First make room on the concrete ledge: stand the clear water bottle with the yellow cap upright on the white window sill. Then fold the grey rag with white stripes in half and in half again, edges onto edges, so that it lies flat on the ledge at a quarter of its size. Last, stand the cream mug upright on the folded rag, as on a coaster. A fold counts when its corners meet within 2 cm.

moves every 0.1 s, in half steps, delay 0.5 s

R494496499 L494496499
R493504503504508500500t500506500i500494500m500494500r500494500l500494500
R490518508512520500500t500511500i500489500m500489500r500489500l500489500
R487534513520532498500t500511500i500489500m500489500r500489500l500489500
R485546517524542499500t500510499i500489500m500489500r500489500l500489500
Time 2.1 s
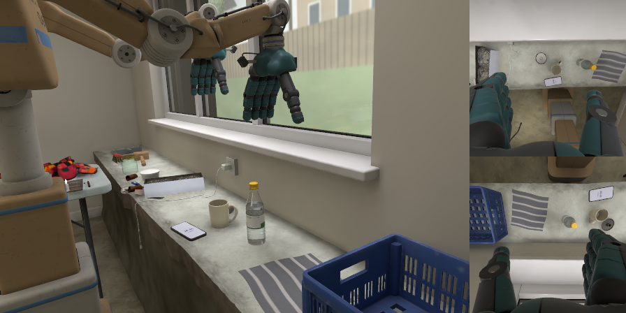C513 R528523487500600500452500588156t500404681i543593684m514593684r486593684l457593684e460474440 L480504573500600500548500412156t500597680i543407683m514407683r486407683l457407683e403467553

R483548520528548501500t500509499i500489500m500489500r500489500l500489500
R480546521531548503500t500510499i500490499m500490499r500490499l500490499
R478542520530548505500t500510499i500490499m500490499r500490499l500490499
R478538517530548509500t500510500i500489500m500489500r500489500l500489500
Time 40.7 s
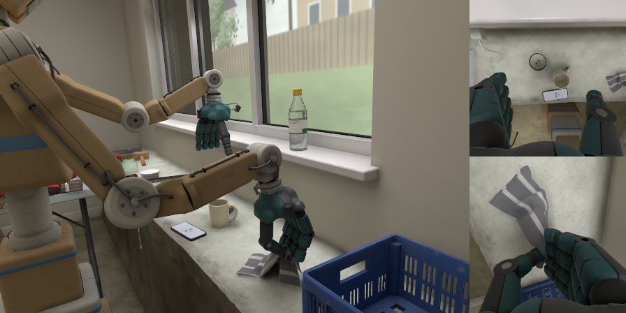C513 R526611451529595510589469533000t500481680i543503683m514503683r486503683l457503683e433560400 L480561573500600500548500412156t500597680i543407683m514407683r486407683l457407683e404524553

R480528457501500494500
R483530459
R485530460501500498500
R485526463
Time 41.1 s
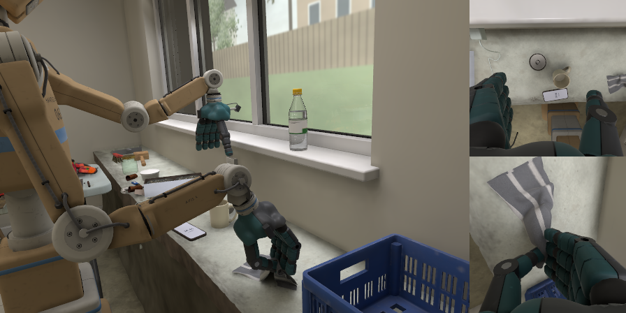C513 R519616442544589516583453531000t500481680i543503683m514503683r486503683l457503683e417564388 L480561573500600500548500412156t500597680i543407683m514407683r486407683l457407683e404523553

R488522467
R493512481
hold
hold
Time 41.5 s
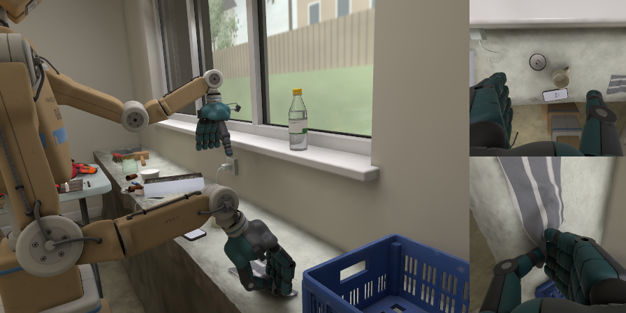C513 R516623433547587517581450530000t500481680i543503683m514503683r486503683l457503683e411564380 L480561573500600500548500412156t500597680i543407683m514407683r486407683l457407683e404523553

hold
hold
Ri500497499m500497499r500497499l500497499
Rt500503499i500503500m500503500r500503500l500503500
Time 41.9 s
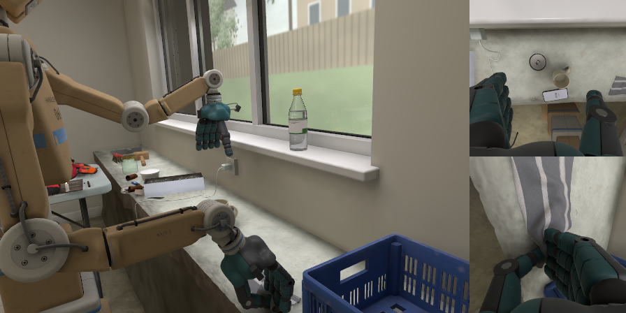C513 R514628427547586518581450530000t500481680i543503683m514503683r486503683l457503683e409563377 L480561573500600500548500412156t500597680i543407683m514407683r486407683l457407683e404523553

Rt500496500i500512500m500512500r500512500l500512500
Rt500492501i500514499m500519500r500514499l500514499
Rt500491501i500512499r500512499l500512499
Ri500511500m500511500r500512500l500512500
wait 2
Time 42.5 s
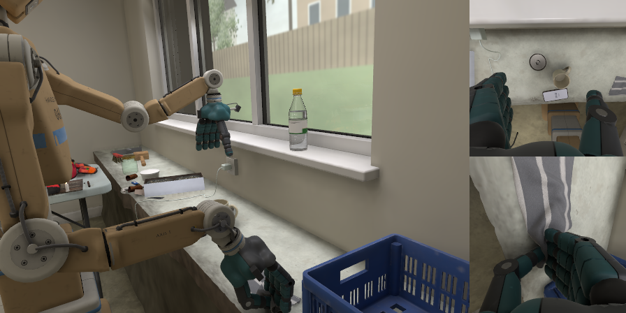C513 R514628427547586518581450530000t500482679i543507684m514507684r486507684l457507684e409563377 L480561573500600500548500412156t500597680i543407683m514407683r486407683l457407683e404523553

Ri500502500m500502500r500502500l500502500
Rt500498500
hold
hold
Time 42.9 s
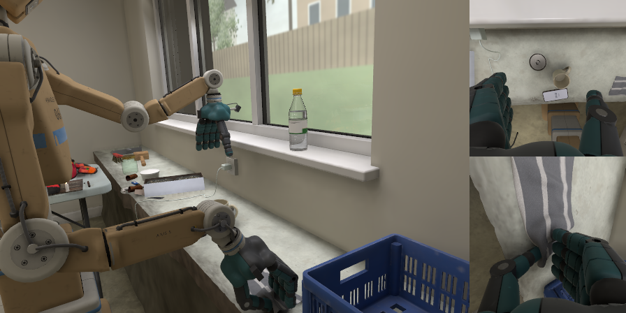C513 R514628427547586518581450530023t500474680i543523683m514523683r486523683l457523683e409563377 L480561573500600500548500412156t500597680i543407683m514407683r486407683l457407683e404523553

R478484494t500492500i500505500m500505500r500505500l500505500
R461466487499500502500t500487500i500509500m500509500r500509500l500509500
R457440485495500511500t500491500
R468424492494504522500t500495500
R479432503495514523500t500499500
R486448515499524521500
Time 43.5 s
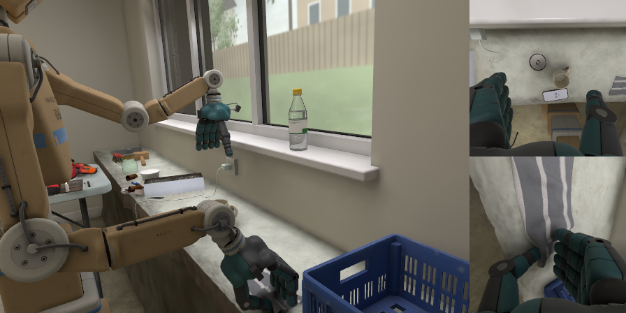C513 R511626426547587517581450530031t500470680i543527683m514527683r486527683l457527683e408563376 L480561573500600500548500412156t500597680i543407683m514407683r486407683l457407683e404523553

R491466523503532518500
R494480525504536512500
R494486525505536510500
R494486525506536509500
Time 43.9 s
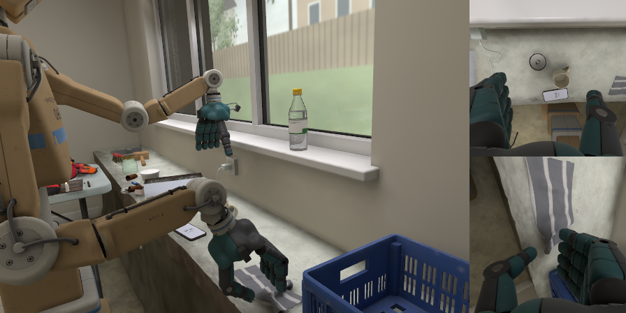C513 R505613425536592512589462525044t500464680i543533683m514533683r486533683l457533683e411560371 L480561573500600500548500412156t500597680i543407683m514407683r486407683l457407683e404523553

R496486526505534508500
R494488525505534508500
R496486526505536508500
R496486526506536506500
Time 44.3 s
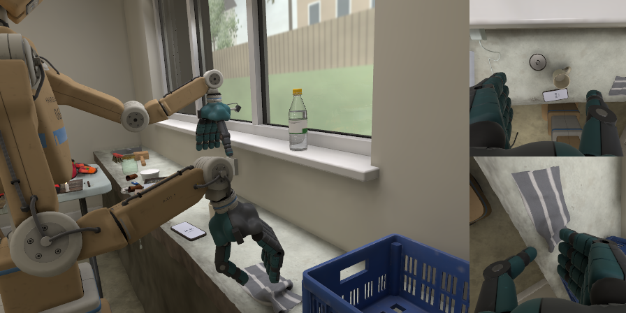C513 R504609430530595507595469503044t500464680i543533683m514533683r486533683l457533683e416561378 L480561573500600500548500412156t500597680i543407683m514407683r486407683l457407683e404524553

R494486525507534507500
R492486524506534509500
R494488525505536508500
R496488526505536508500
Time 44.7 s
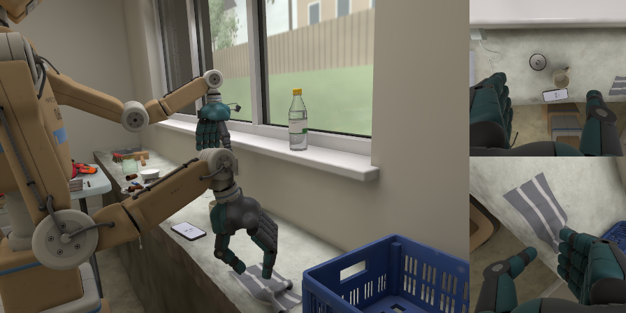C513 R503607435526597504594476475044t500464680i543533683m514533683r486533683l457533683e420563386 L480561573500600500548500412156t500597680i543407683m514407683r486407683l457407683e404524553

R495486523505536508500
R495486523506534509500
R494486522506534509500
R492486524506534506500
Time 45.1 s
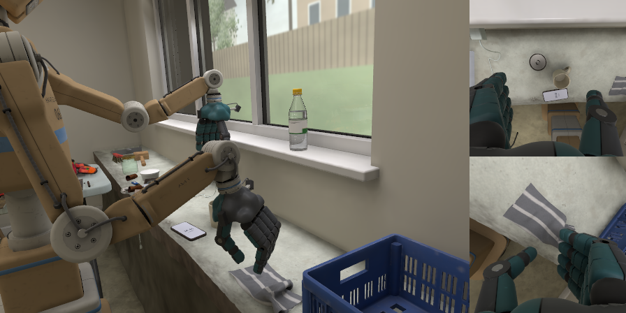C513 R502605441520598501583483447044t500464680i543533683m514533683r486533683l457533683e423564393 L480561573500600500548500412156t500597680i543407683m514407683r486407683l457407683e404524553

R494486525506534506500
R494488525505536508500
R495488523506536509500
R495486523506534509500
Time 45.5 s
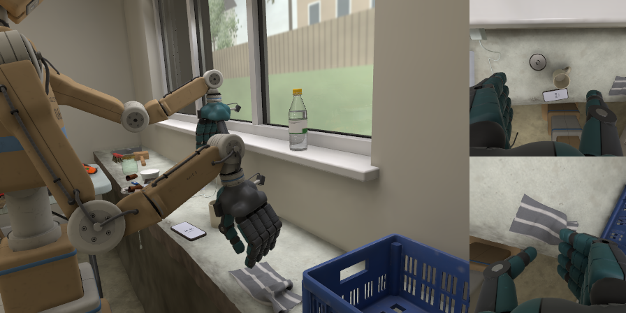C513 R501603446514599501566491426044t500464680i543533683m514533683r486533683l457533683e427563398 L480561573500600500548500412156t500597680i543407683m514407683r486407683l457407683e404524553

R496488518505530508500
R497488517504524505500
R495492509503514502500
hold
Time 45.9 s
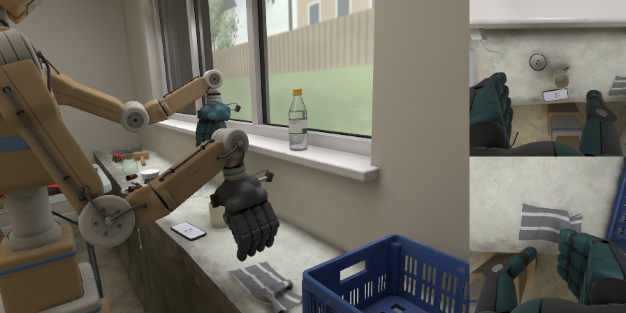C513 R501601451509600503544498410044t500464680i543533683m514533683r486533683l457533683e430562403 L480561573500600500548500412156t500597680i543407683m514407683r486407683l457407683e404524553

R497496501500500500500
hold
R500500500t500502500i500498500m500498500r500498500l500498500
R511518493499496502500t500503499i500499500m500499500r500499500l500499500
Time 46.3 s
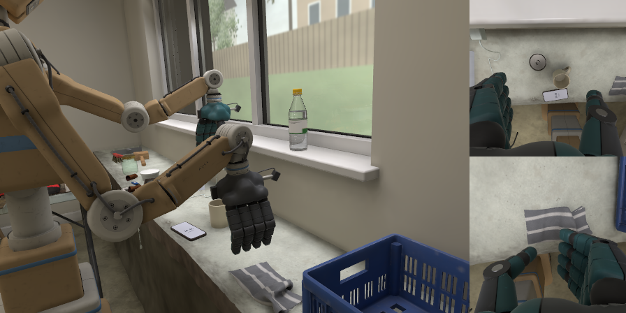C513 R500599454506600504530502405044t500464680i543533683m514533683r486533683l457533683e432561405 L480561573500600500548500412156t500597680i543407683m514407683r486407683l457407683e404524553

R525538487498494503500t500502500i500498500m500498500r500498500l500498500
R540556480496492502500t500502500i500499500m500499500r500499500l500499500
R548568476496492502500t500501500
R548572476496492502500
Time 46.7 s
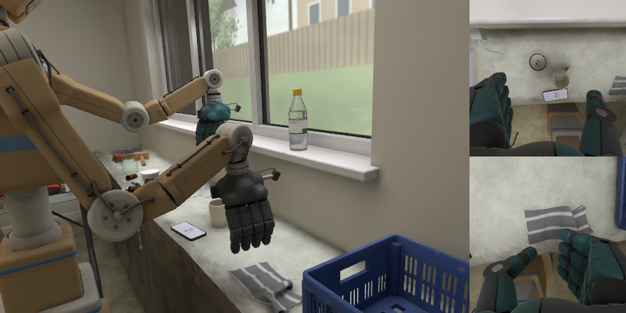C513 R500600454506600504530502405043t500464680i543533683m514533683r486533683l457533683e432561405 L480561573500600500548500412156t500597680i543407683m514407683r486407683l457407683e404524553

R544568478496492502500
R529558483497494501500
R514548490
R502540497499498497500
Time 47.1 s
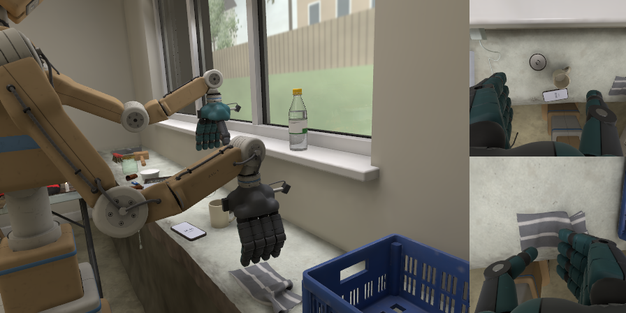C513 R509612450502600502535501406040t500466680i543532683m514532683r486532683l457532683e437558406 L480561573500600500548500412156t500597680i543407683m514407683r486407683l457407683e404524553

R497530501
R497516501
hold
hold
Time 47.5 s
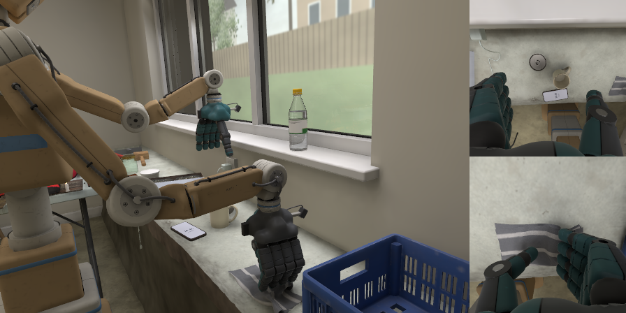C513 R516626446499600500539500408040t500466680i543532683m514532683r486532683l457532683e442555409 L480561573500600500548500412156t500597680i543407683m514407683r486407683l457407683e404524553

hold
Rt500505500i500496500m500496500r500496500l500496500
hold
Ri500496500m500496500r500496500l500496500
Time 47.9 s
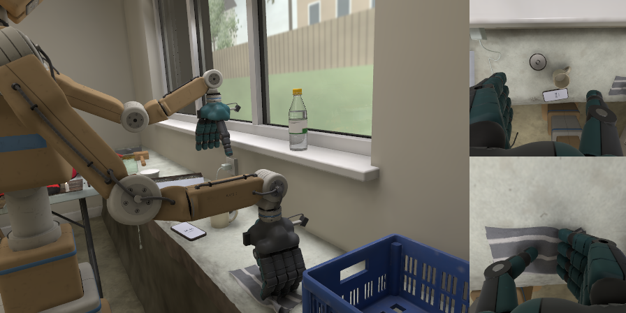C513 R516630446501600499540499408039t500466680i543531683m514531683r486531683l457531683e441556410 L480561573500600500548500412156t500597680i543407683m514407683r486407683l457407683e404524553

Rt500504500i500496500m500496500r500496500l500496500
Rt500504501
Rt500504501i500496501m500496501r500496501l500496501
Rt500505500
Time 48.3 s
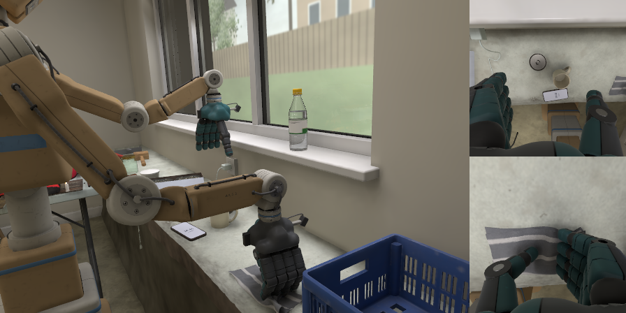C513 R517630446501600499540499408033t500469680i543528683m514528683r486528683l457528683e441556410 L480561573500600500548500412156t500597680i543407683m514407683r486407683l457407683e404523553

Rt500506500i500496501m500496501r500496501l500496501
Rt500506500i500495500m500495500r500495500l500495500
Rt500505500i500495500m500499500r500495500l500495500
Rt500505500i500495500m500501500r500495500l500495500
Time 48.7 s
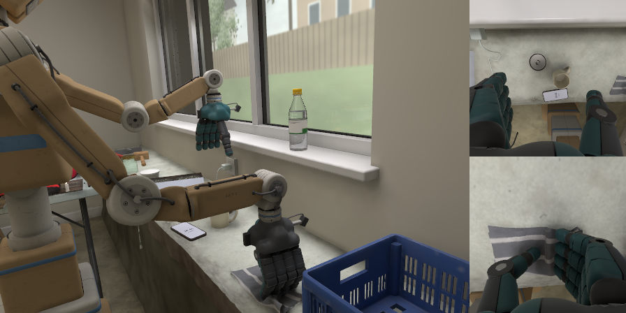C513 R517630446501600500540499408026t500472681i543524683m514524683r486524683l457524683e441556410 L480561573500600500548500412156t500597680i543407683m514407683r486407683l457407683e404524553

Rt500506500i500495500r500495500l500495500
Ri500495500r500495500l500495500
Rt500506500i500495500r500495500l500495500
Rt500506500
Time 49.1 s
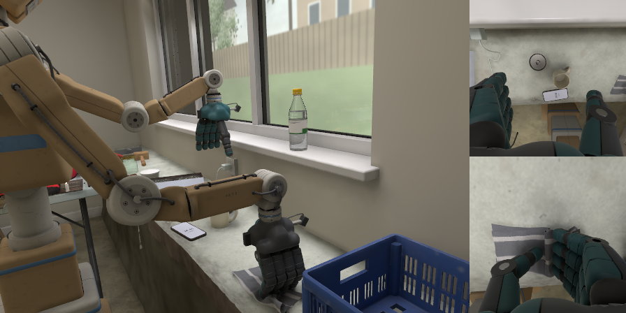C513 R517630446501600499540499408016t500477681i543520683m514520683r486520683l457520683e441556410 L480561573500600500548500412156t500597680i543407683m514407683r486407683l457407683e404524553

Rt500506500i500495500r500495500l500495500
Rt500506500
Rt500506499
Rt500506499i500495500r500495500l500495500
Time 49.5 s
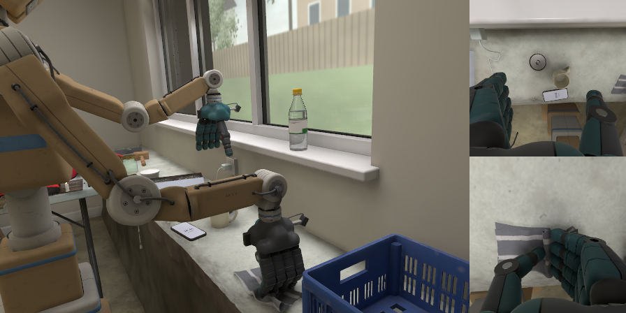C513 R517630446501600500540499408008t500483681i543516683m514516683r486516683l457516683e441556410 L480561573500600500548500412156t500597680i543407683m514407683r486407683l457407683e404524553

Rt500506499
Rt500505500
Rt500501500i500495500r500495500l500495500
hold
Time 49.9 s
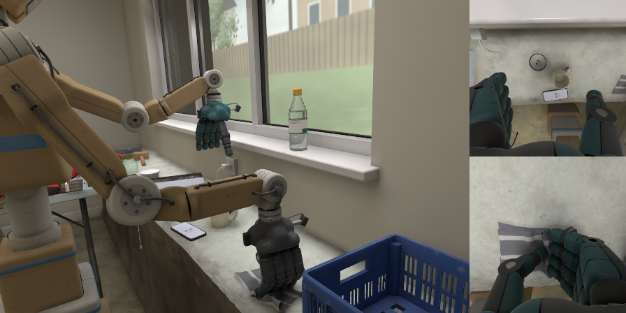C513 R517630446501600500540499408001t500488681i543515683m514515683r486515683l457515683e441556410 L480561573500600500548500412156t500597680i543407683m514407683r486407683l457407683e404524553

Rt500500499r500494500
Ri500494500l500494500
hold
Rr500494500
Ri500494499l500494499
Rr500494499
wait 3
Ri500494500l500494500
Rt500504498i500498499m500498499r500498499l500498499
Rt500507497i500497499m500497499r500497499l500497499
Rt500509496i500496498m500496498r500496498l500496498
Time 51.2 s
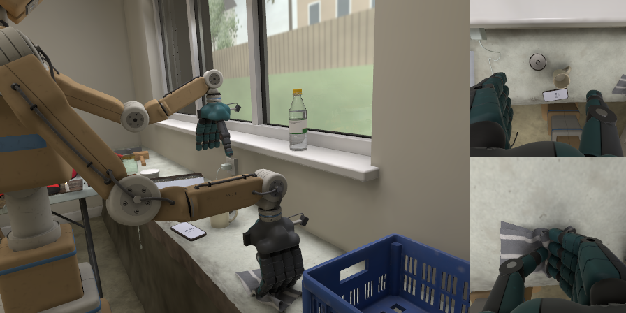C513 R517630446501600500540499408000t500489681i543512683m514512683r486512683l457512683e441556410 L480561573500600500548500412156t500597680i543407683m514407683r486407683l457407683e404523553

Ri500497499m500497499r500497499l500497499
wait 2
R493482496497500501500
R496460491496500500500
R503440488494500499500
R502432485492500497500
R503430483490500496500
R505432484492500497500
R506432487492500497500
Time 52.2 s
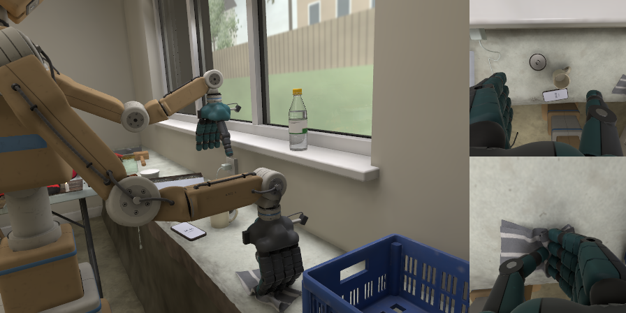C513 R517625445502600497540497408000t500489680i543512683m514512683r486512683l457512683e441556408 L480561573500600500548500412156t500597680i543407683m514407683r486407683l457407683e404524553

R504436486489500495500
R500454493481500493500
R497478501471500489500
R495496509466500486500
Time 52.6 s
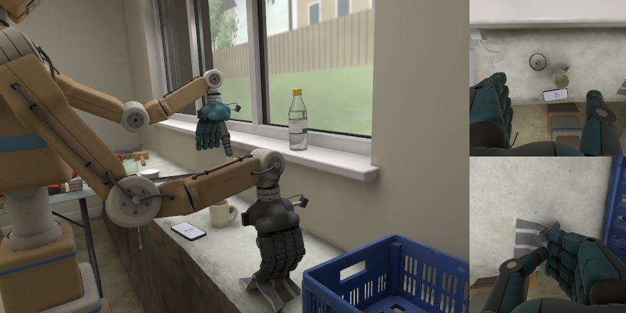C513 R518612441504600492540491409000t500489680i543512683m514512683r486512683l457512683e443555406 L480561573500600500548500412156t500597680i543407683m514407683r486407683l457407683e404524553

R494506510465500485500
R494510510465500485500
R493512512465500485500
R492514514463500484500
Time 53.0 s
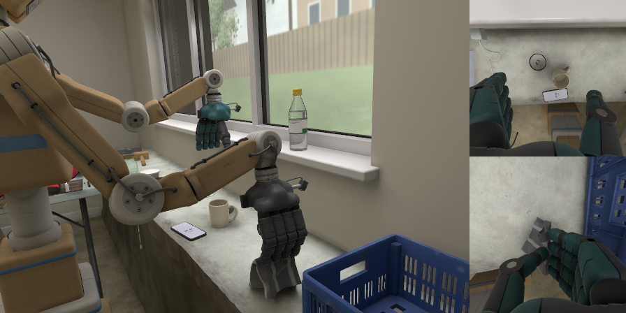C513 R519603439511596476538474411000t500489680i543512683m514512683r486512683l457512683e443555410 L480561573500600500548500412156t500597680i543407683m514407683r486407683l457407683e404524553

R489518517466500486500
R486530527477498491500
R482540533490498494500
R480542537
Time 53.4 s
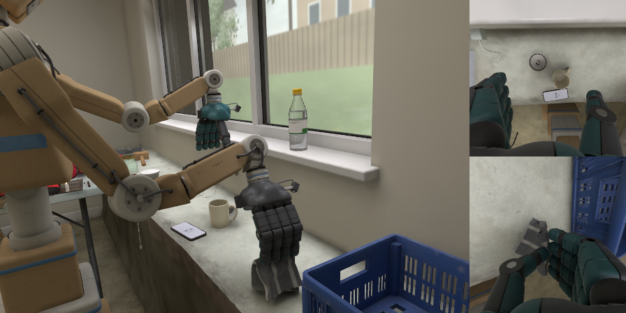C513 R518606441520586452533448421000t500489680i543512683m514512683r486512683l457512683e437558424 L480561573500600500548500412156t500597680i543407683m514407683r486407683l457407683e404524553

R480540540
R480536540
R480530540
R479528541
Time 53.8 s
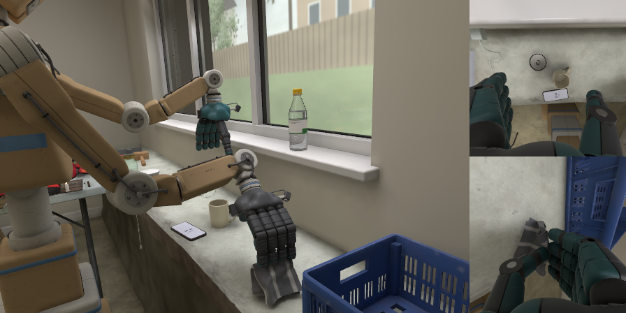C513 R516614446525577441530436430000t500489680i543512683m514512683r486512683l457512683e432558435 L480561574500600500548500412156t500597680i543407683m514407683r486407683l457407683e404524553

R479524538
R480522537
R484516530
R489510517
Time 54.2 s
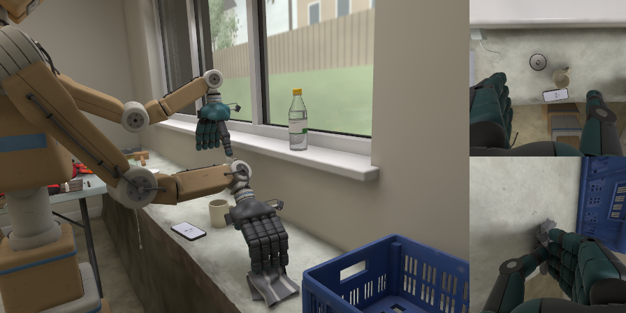C513 R512622456525576441530435430000t500489680i543512683m514512683r486512683l457512683e431556443 L480561574500600500548500412156t500597680i543407683m514407683r486407683l457407683e404524553

hold
hold
hold
Rt500505497i500498499m500498499r500498499l500498499
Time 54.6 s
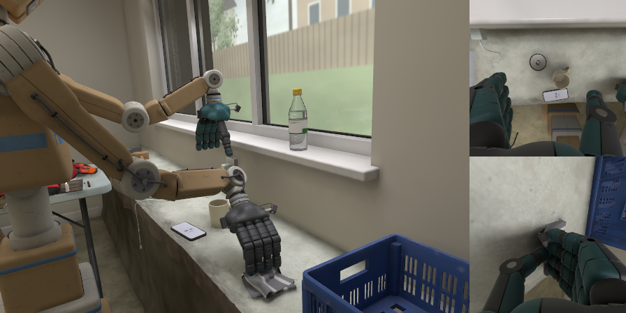C513 R509627463526576441530435430000t500489680i543512683m514512683r486512683l457512683e432552449 L480561574500600500548500412156t500597680i543407683m514407683r486407683l457407683e404524553

Rt500497499i500504500m500504500r500504500l500504500
Rt500487500i500510500m500510500r500510500l500510500
Rt500484500i500512500m500512500r500512500l500512500
Rt500486501
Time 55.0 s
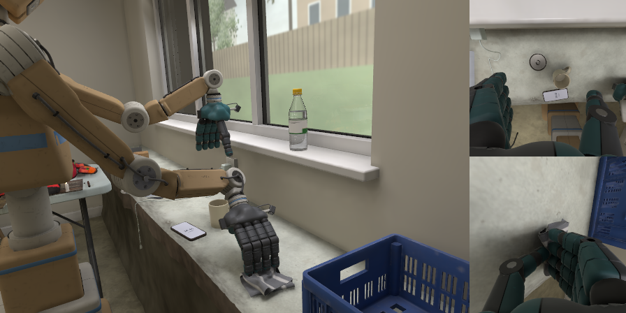C513 R509628463526577441530436429000t500489680i543512683m514512683r486512683l457512683e432552449 L480561574500600500548500412156t500597680i543407683m514407683r486407683l457407683e404524553

Ri500504500r500504500l500504500
hold
hold
hold
Rt500497500
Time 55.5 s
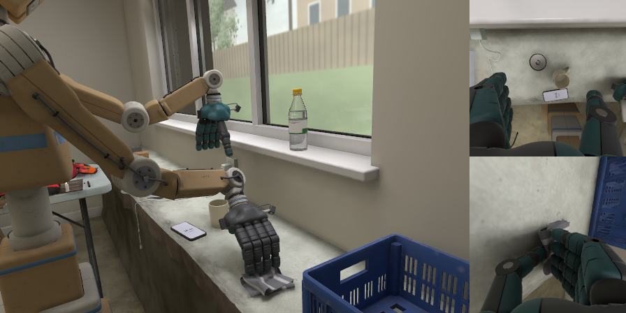C513 R509628463526577441530436429020t500477680i543523683m514523683r486523683l457523683e432552449 L480561574500600500548500412156t500597680i543407683m514407683r486407683l457407683e404524553

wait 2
R488484516t500493500i500503500m500503500r500503500l500503500
R483470532502500501500t500493500
R482450536510500504500t500496500
R484436530519500507500t500499500
R486436515526500511500t500501500
R488442500530500512500 L497496498500500500500
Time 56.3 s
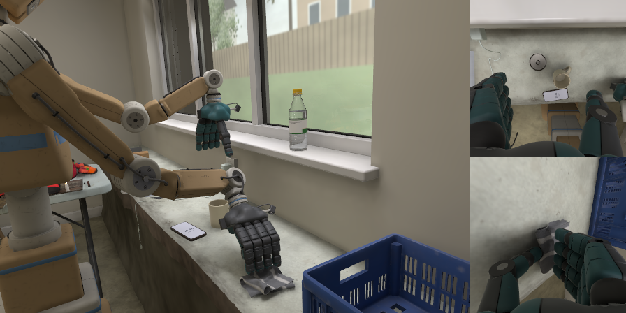C513 R509627463525577441530436429025t500473680i543524683m514524683r486524683l457524683e431552450 L480561574500600500548500412156t500597680i543407683m514407683r486407683l457407683e404524553

R489454484533502511500
R487462475533502511500
R487468468533502511500
R487472464533504511500
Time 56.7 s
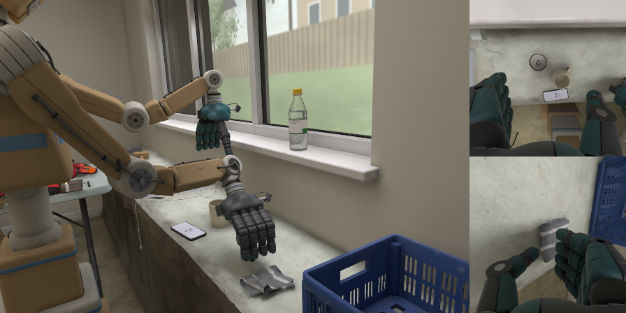C513 R505617471523583450533445423032t500468680i543527683m514527683r486527683l457527683e427555448 L480561574500600500548500412156t500597680i543407683m514407683r486407683l457407683e404524553

R488474462531504510500 L497496498
R487474464531502510500
R487476468530502509500
R488478474525502509500
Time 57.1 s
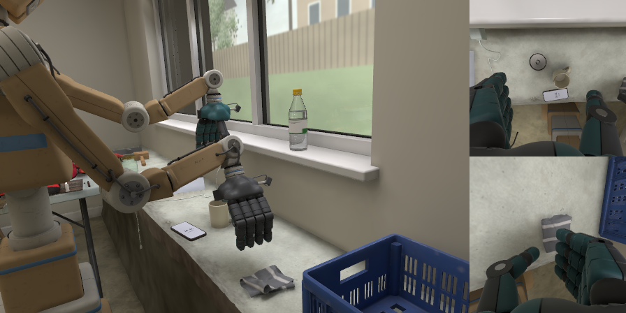C513 R503608468516595472536468412032t500469680i543527683m514527683r486527683l457527683e427561435 L480561574499600500548500412156t500597680i543407683m514407683r486407683l457407683e404523553

R493486484
hold
hold
R497496501
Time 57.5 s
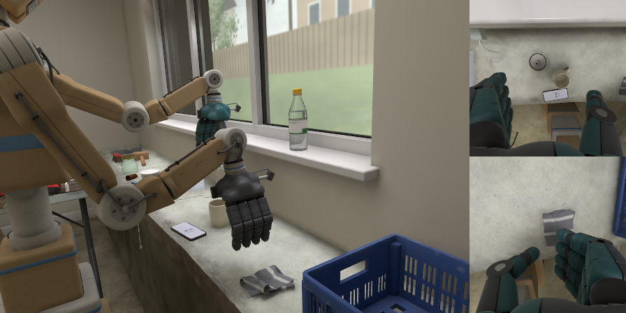C513 R500603461509599495535492407032t500469680i543527683m514527683r486527683l457527683e429563417 L480561573499600500548500412156t500597680i543407683m514407683r486407683l457407683e404523553

R498498496502502501500
R506502483502506501500
R518510467499512502500
R532516449498518503500
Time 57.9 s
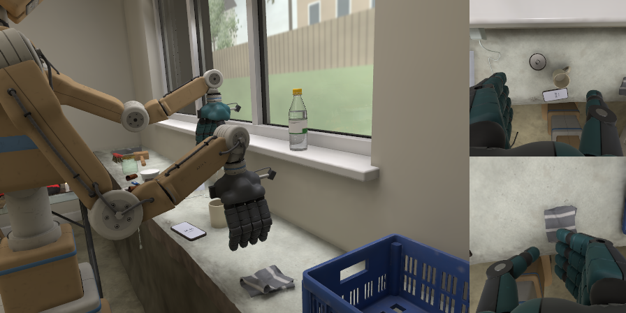C513 R499601459506600504535501406032t500469680i543527683m514527683r486527683l457527683e431562411 L480561573499600500548500412156t500597680i543407683m514407683r486407683l457407683e404523553

R539520437497522505500
R542524432497524505500
R542526432498524503500
R540530435499524502500
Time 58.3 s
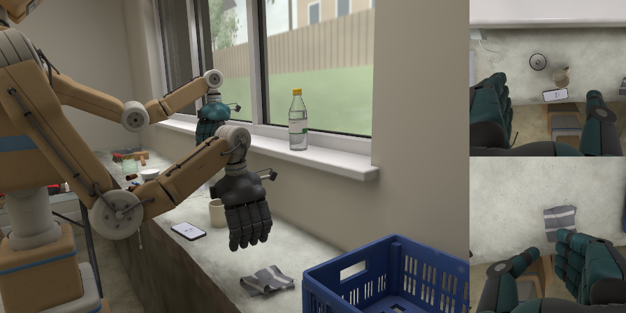C513 R500602456506600504532502405032t500469680i543527683m514527683r486527683l457527683e432561408 L480561573500600500548500412156t500597680i543407683m514407683r486407683l457407683e404523553

R539534442499522502500
R534538448498520499500
R529538457499516497500
R521532466499512497500
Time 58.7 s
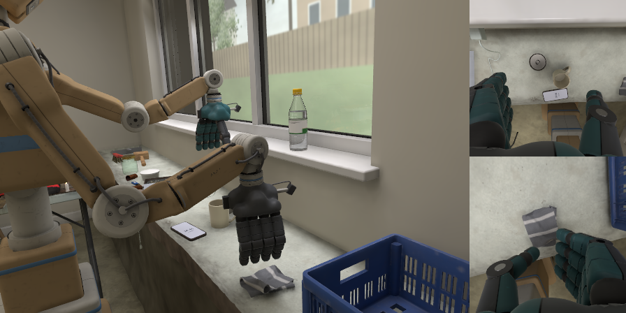C513 R509608443501600501516501401032t500469680i543527683m514527683r486527683l457527683e439556398 L480561573500600500548500412156t500597680i543407683m514407683r486407683l457407683e404524553

R515520476499510497500
R505508489
R499500497
hold
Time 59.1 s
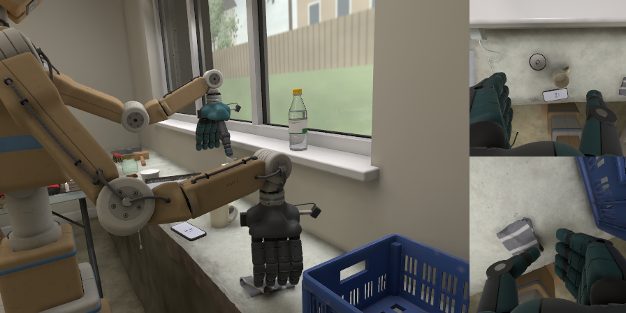C513 R518617430499600500499500400032t500469680i543527683m514527683r486527683l457527683e443552394 L480561573500600500548500412156t500597680i543407683m514407683r486407683l457407683e404524553

hold
R499472509500486500500t500497500i500503500m500503500r500503500l500503500 L493506496500504496500t500497500i500503500m500503500r500503500l500503500
R501444517500472500500t500492500i500509500m500509500r500509500l500509500 L491516492500510493500t500491500i500509500m500509500r500509500l500509500
R502422523500460500500t500486500i500514500m500514500r500514500l500514500 L487524490500514488500t500488500i500512500m500512500r500512500l500512500
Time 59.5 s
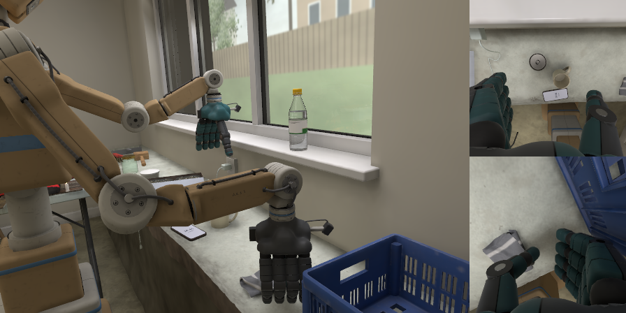C513 R521621426500600500493500400032t500469680i543527683m514527683r486527683l457527683e444551393 L480561573500600500548500412156t500597680i543407683m514407683r486407683l457407683e404524553

R502418527500450500500t500483500i500517500m500517500r500517500l500517500 L486528489501516487500t500489500i500511500m500511500r500511500l500511500
R499428532500444500500t500481500i500518500m500518500r500518500l500518500 L483536485501518484500t500490500i500511500m500511500r500511500l500511500
R494448536499444502500t500480500i500518500m500518500r500518500l500518500 L483540485501520484500t500490499i500511500m500511500r500511500l500511500
R491466541499442502500t500483500i500514500m500514500r500514500l500514500 L482542484501522484500t500490500i500511500m500511500r500511500l500511500
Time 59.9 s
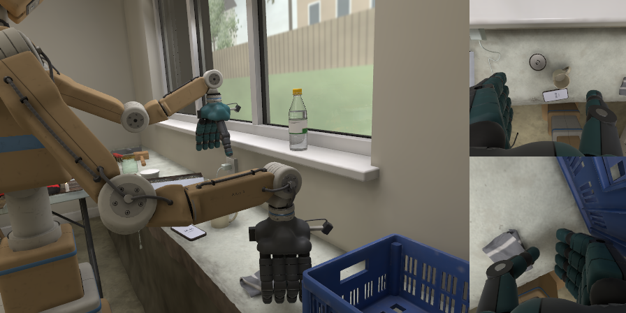C513 R522616428501600500504500400037t500467680i543530684m514530684r486530684l457530684e445551393 L479563573502600500545499411156t500593681i543410684m514410684r486410684l457410684e402527553

R488474542499442502500t500489500i500508500m500508500r500508500l500508500 L482542484500522481500t500490500i500511500m500511500r500511500l500511500
R486478541500444500500 L483542482500522481500t500490500i500511500m500511500r500511500l500511500
R487480539500444500500 L482542484502520482500t500490500i500504500m500504500r500504500l500504500
R487482539502444501500 L482542484502520482500t500490500i500504500m500504500r500504500l500504500
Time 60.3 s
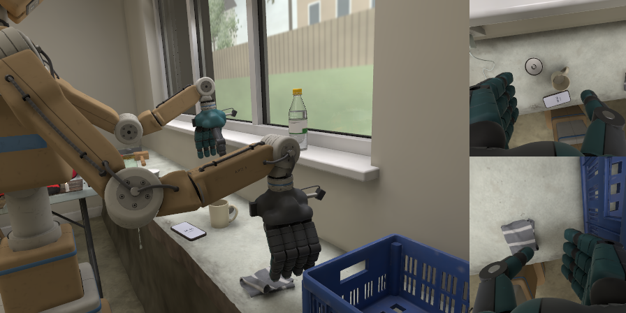C513 R522603433501600500538500407071t500452681i543549684m514549684r486549684l457549684e448548395 L477570570512599500534496406132t500582681i543423684m514423684r486423684l457423684e394539550

R487482539503444502500 L483542485502522482500t500501500i500501500m500501500r500501500l500501500
R487484539506444501500 L483542485500522481500t500495500i500505500m500505500r500505500l500505500
R487488537509444501500 L482542484500520481500t500497500i500503500m500503500r500503500l500503500
R485492535513446501500 L482542484500520481500t500497500
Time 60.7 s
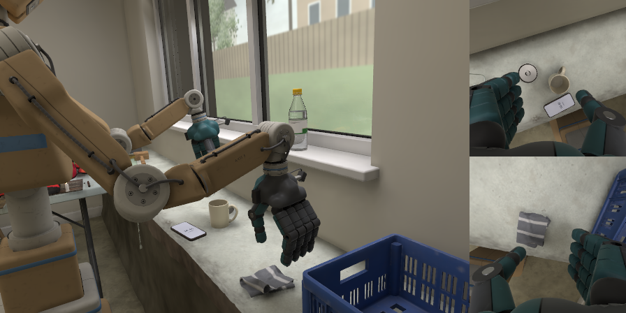C513 R520598442501600500574499433094t500439681i543559684m514559684r486559684l457559684e449549402 L474579566525597497516493402109t500571681i543437684m514437684r486437684l457437684e383551545

R483494534518448502500 L483542482500522481500t500501500i500499500m500499500r500499500l500499500
R484496533520448503500 L483540485502522482500t500493500i500503500m500503500r500503500l500503500
R487496532521448504500 L484538488501520484500t500500499i500501500m500501500r500501500l500501500
R487496532521448504500 L486534489500516486500t500498500
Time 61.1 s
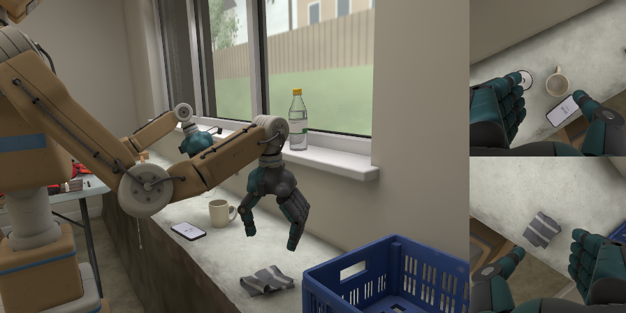C513 R517595452499600504597502475094t500438681i543559684m514559684r486559684l457559684e449549406 L471590563539592493497493400099t500565681i543440684m514440684r486440684l457440684e372559541

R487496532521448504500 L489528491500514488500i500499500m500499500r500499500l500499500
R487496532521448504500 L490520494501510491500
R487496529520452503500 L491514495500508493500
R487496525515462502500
